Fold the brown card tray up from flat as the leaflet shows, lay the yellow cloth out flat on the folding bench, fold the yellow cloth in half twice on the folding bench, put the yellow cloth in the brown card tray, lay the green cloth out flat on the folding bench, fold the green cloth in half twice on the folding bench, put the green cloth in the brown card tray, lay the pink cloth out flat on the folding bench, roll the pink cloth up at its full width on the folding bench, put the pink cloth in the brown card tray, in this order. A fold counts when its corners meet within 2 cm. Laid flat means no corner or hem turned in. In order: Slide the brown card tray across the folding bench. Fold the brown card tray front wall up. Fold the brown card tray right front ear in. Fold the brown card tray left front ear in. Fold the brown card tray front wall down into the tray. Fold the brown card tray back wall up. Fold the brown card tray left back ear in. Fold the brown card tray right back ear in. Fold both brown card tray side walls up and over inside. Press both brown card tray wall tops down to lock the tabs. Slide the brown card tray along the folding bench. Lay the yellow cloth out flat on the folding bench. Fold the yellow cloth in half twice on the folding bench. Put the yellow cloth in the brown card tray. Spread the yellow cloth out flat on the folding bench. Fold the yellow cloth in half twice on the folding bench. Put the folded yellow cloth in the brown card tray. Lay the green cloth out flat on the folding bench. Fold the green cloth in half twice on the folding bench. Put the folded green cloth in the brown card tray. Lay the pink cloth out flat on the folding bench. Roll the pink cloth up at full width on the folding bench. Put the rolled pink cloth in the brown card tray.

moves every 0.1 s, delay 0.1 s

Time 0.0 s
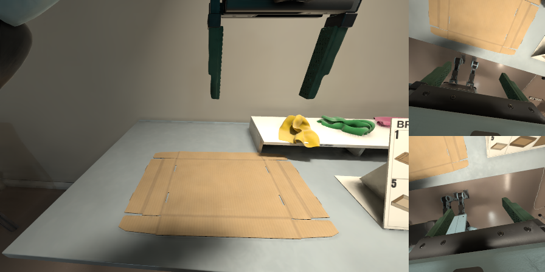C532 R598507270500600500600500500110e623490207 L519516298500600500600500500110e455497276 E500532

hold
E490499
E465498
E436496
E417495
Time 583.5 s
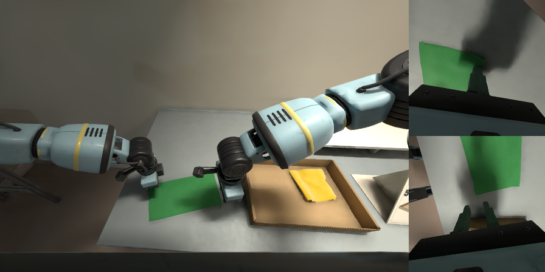C546 R517624300500600500482500598030e582527301 L452643318500600499475501597000e391549291 E500546

L498502505
L499502504
hold
hold
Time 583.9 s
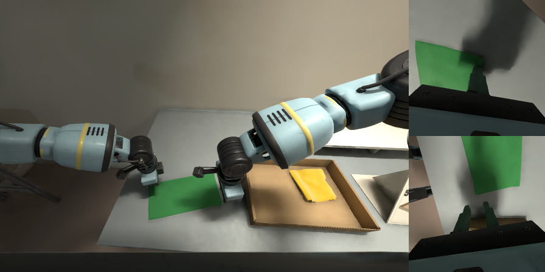C546 R517624300500600500482500598030e582527301 L451644320500600499475501597000e392549291 E500546

hold
L500495499500502500500
R501499500500501500505 L500490498500505500500
R505497498500504500500 L499487498500506500500
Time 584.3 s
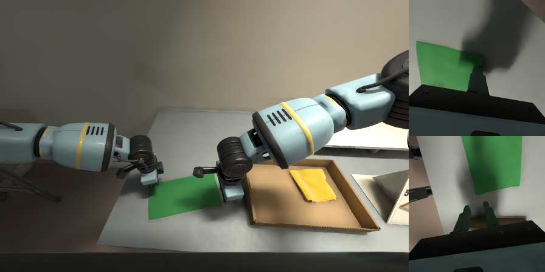C546 R517624300500600500482500598030e582527301 L451642320500600499477501597000e391549291 E500546

R510495497500507500500 L499488498500507500514
R512494497500509500500 L500492496500511500508
R512493497500510500500 L500495494500515500513e499493499
R512494497500509500500 L500497494500517500500
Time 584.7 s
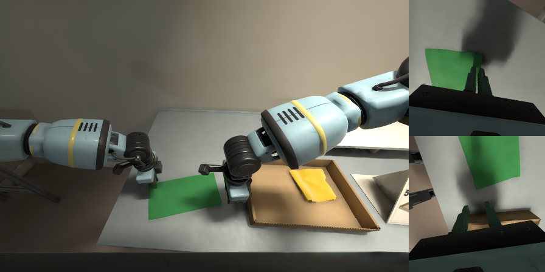C546 R521622299500600500493500600035e586526299 L451638318500600500492500600006e390546290 E500546

R511495497500509500503 L501497495500518500508
R511495496500509500500 L500497494500518500500
R511494496500509500500 L500497495500517500506
R511494497500509500500 L500497495500517500500
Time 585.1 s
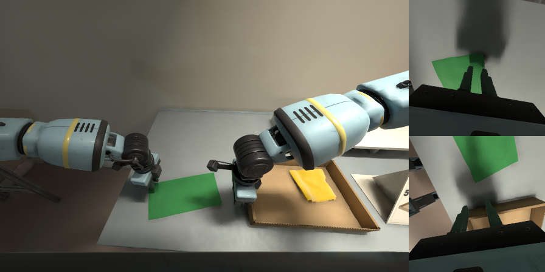C546 R527620298500600500507500600038e591524297 L451637316500600500519500598025e389544290 E500546

R512494497500509500504 L501497494500518500507
R512494497500509500500 L500498494500518500500
R512494496500509500500 L500498494499518500506e500495500
R512493496499509499500 L501497494499518500500e501494501
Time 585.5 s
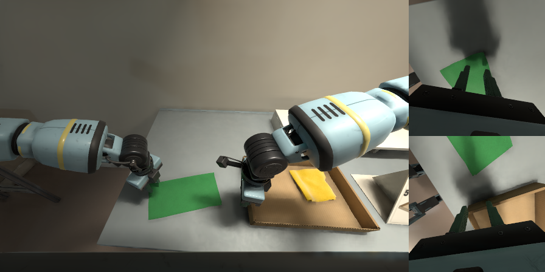C546 R532617296499600500521500598042e597522294 L451636313500600500545500589038e388543289 E500546

R511493496499509499504 L502497494500517500506e500496500
R511494496500509500500 L501498494500517500500e499497499
R512494496500509500500 L500497494500518500507e499496499
R512494497500509500500e516502491 L500497494500518500500
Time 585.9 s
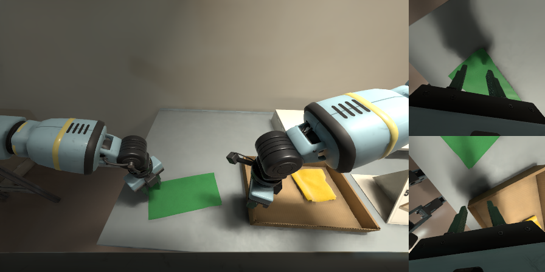C546 R538613294500600500537500593046e604520289 L452634310500600500570500571051e388541289 E500546

R512494498500509500504e518508491 L501497495500517500506
R512494497500509500500e518506490 L501497495500517500500
R512495497500508500500 L501497494500518500507
R507496498500505500500 L501497495500518500500
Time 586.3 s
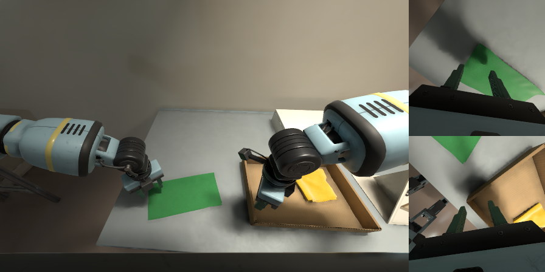C546 R542611293500600500548500588050e610522286 L452632308500600500585500552063e388540289 E500546

L500499494499517500506
L500497494500517500500
L499497494500516500500
L499499496500510500500
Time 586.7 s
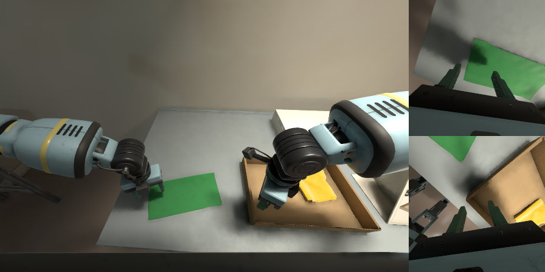C546 R544610292500600500550500586050e613521284 L452631305500600500596500528070e388539288 E500546

hold
hold
hold
L502510499500501500500
L503520498e502520503
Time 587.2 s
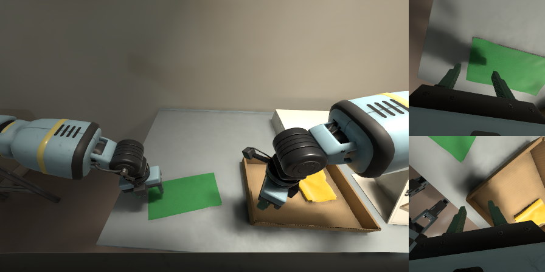C546 R544610292500600500550500586050e612521284 L452631305500600500597500522070e387538288 E500546

L503524497500501500500e502524503
L502523498e505517503
L502516499e505510503
L501509500
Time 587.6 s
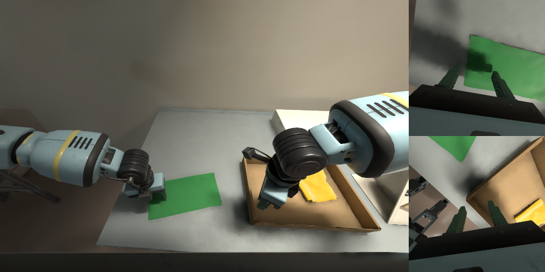C546 R544610292500600500550500586050e612522284 L453641304500600500598500521070e389547289 E500546

L500507499
L500506500
L500507500
L500506500500500500494
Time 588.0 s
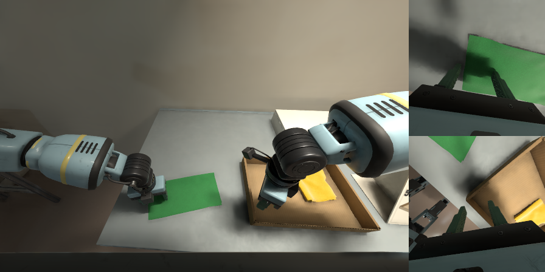C546 R544610293500600500550500586050e612522284 L454645304500600500598500521070e390549290 E500546

L501505500
L501505501499500501494
L502504501
L502504501500500501493
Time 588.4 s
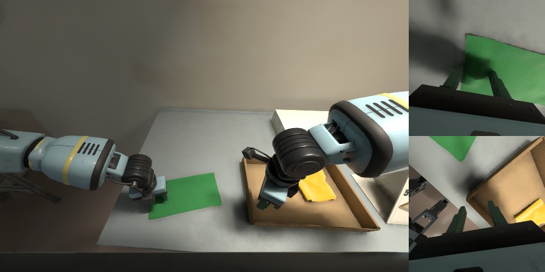C546 R543611293500600500550500586050e612522285 L455645304501600500598499520058e390550291 E500546

L503505501500500501500
L502504500499500502495
L502505500
L502505501500500501494
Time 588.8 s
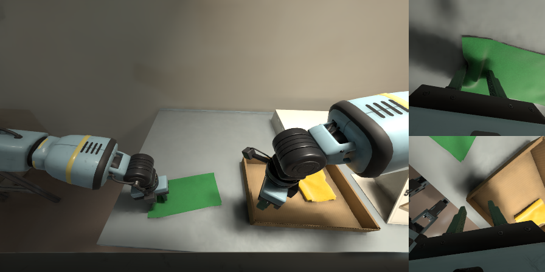C546 R544611293500600500550500586050e612522285 L456645304501600500598499520045e391550291 E500546

L503505501
L502505500499500501495
L502505500
L502505500500500502494
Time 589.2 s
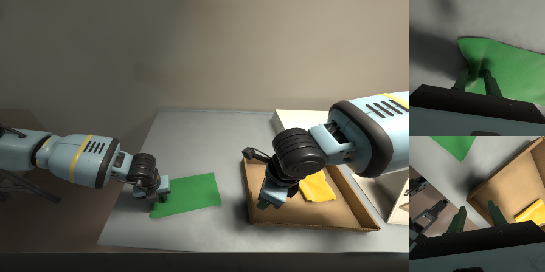C546 R544610293500600500550500586050e612522285 L458645305501600500598499520033e392550292 E500546

L503505500
L502505500
hold
hold
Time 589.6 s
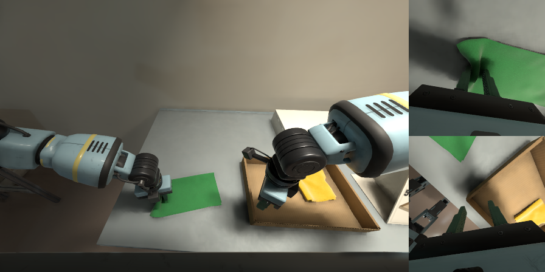C546 R544610293500600500550500586050e612522285 L459645305500600500598500520027e394550293 E500546

hold
L502505500499500500495
L503505500499500500490
L503505500
L503505500500499501491
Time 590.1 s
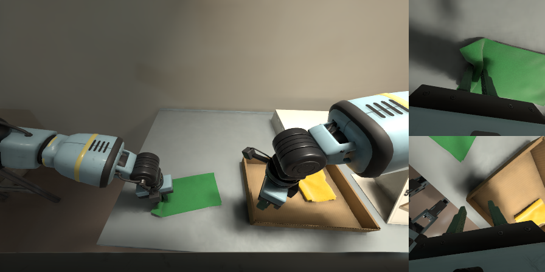C546 R544610293500600500550500586050e612522284 L460645305500600500598500520019e394550293 E500546

L503505500
L503505500499500500495
L503505500
L504504500
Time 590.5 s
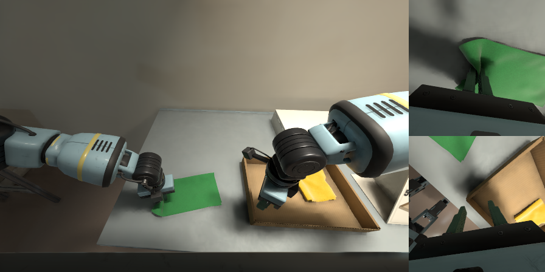C546 R544610293500600500550500586050e612522285 L461645305500600500598500521008e396550294 E500546

L504504500500500500500
L503504500
L502504500
hold
